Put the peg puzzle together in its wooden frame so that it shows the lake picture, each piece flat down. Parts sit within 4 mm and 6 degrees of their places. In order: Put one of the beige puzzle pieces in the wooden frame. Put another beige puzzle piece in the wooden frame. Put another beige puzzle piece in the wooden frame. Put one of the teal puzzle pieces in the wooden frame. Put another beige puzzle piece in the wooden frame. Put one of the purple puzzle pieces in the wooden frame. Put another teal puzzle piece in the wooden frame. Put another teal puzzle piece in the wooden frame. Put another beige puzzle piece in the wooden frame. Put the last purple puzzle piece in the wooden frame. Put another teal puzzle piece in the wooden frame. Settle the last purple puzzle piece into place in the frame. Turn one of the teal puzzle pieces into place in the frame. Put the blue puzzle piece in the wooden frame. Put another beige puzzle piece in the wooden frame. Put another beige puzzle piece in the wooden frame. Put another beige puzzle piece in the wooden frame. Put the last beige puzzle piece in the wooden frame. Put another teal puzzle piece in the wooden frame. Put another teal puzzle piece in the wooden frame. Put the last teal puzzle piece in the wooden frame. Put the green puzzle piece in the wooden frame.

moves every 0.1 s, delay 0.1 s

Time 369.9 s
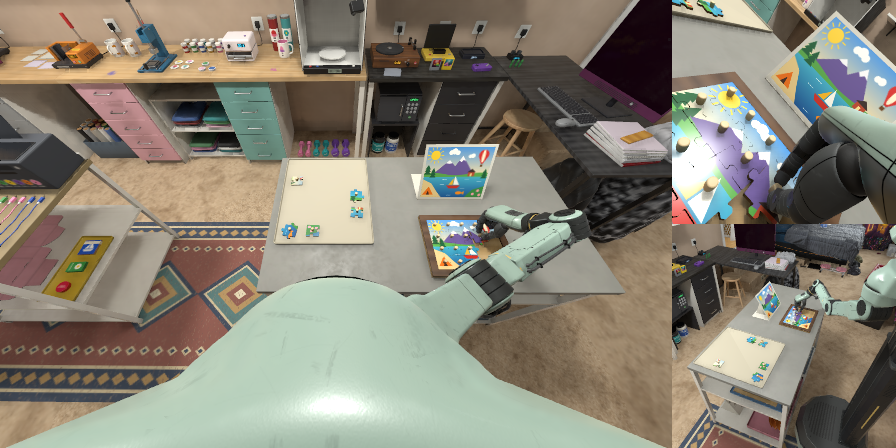C557 R636685358500600503468497595000t520543649i522569650m508553579r486550570e571620286 E500557

hold
R497500499500501500500
R497500499500503500500
R497499499500504500500
R497499500500505500500
R497500500500505500500
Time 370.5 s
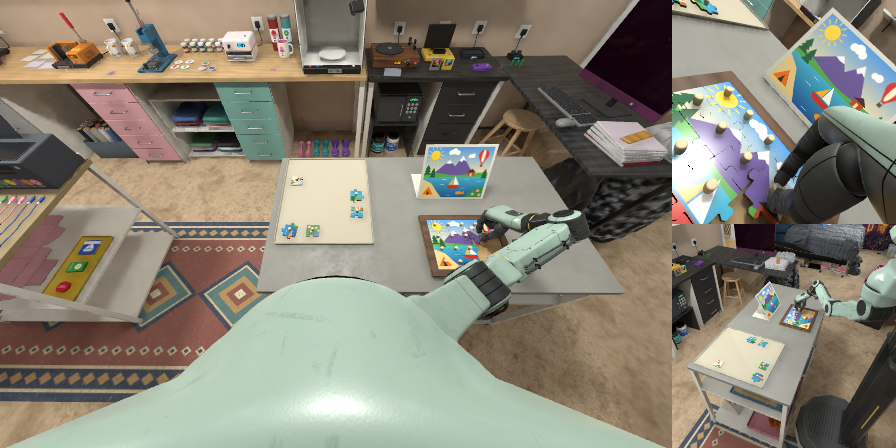C557 R636684358500600503473497596000t520543649i522569650m508553579r486550570e569622285 E500557

R497500500500505500500
R498500500501504500500
R498500499501503500500
R498500499500502500500
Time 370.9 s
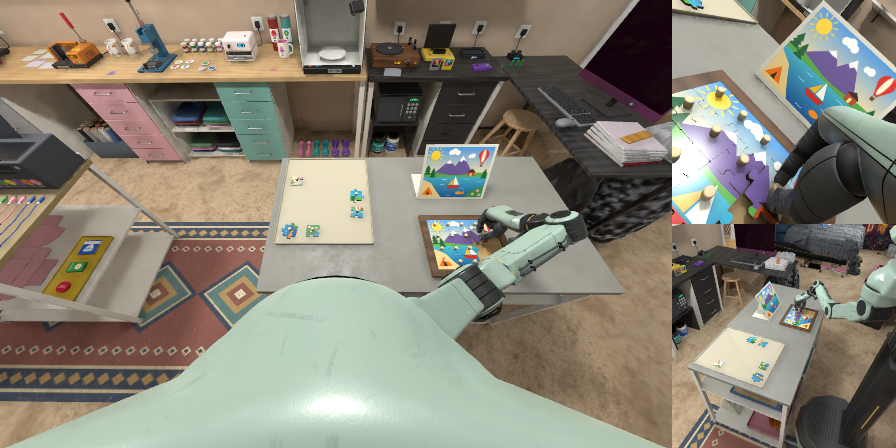C557 R637685358499600504479496598000t520543649i522569650m508553579r486550570e568625284 E500557

hold
hold
hold
hold
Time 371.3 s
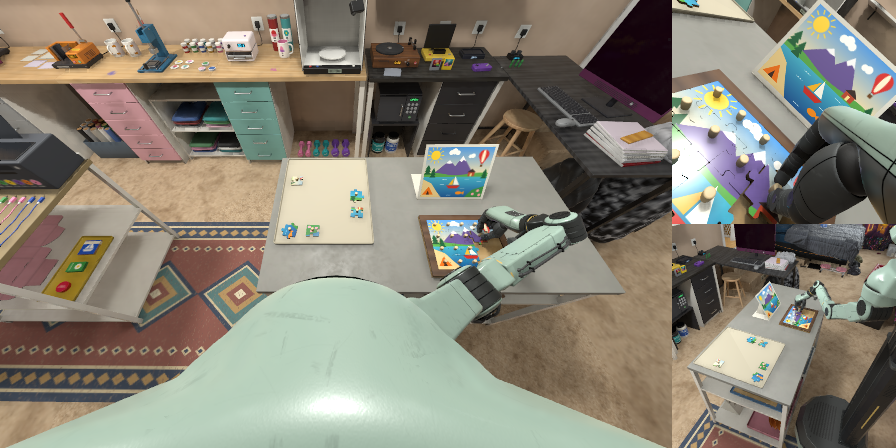C557 R637685358499600504480496598000t520543649i522569650m508553579r486550570e568625284 E500557

hold
hold
R497499499
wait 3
R498500500500501500500
hold
